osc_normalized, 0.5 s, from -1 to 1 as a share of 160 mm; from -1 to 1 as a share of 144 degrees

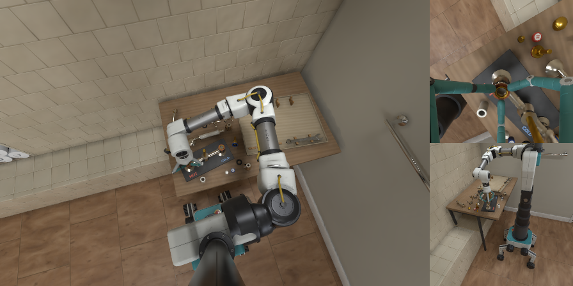R 362 32 827, 0 0 -100, 49 -87 0, 26, tips 0 -18 166, 18 9 168, -18 10 167. Base. Camera 56 -22 1865, 34 -11 -93, -30 -95 0

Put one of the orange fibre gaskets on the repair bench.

[0.000, 0.003, 0.018, 0.000, 0.000, 0.000, 0.87, 0.000, 0.000, 0.000, -0.011, -0.004, -0.006, 0.008, -0.005, -0.006, 0.000, 0.000, 0.000]
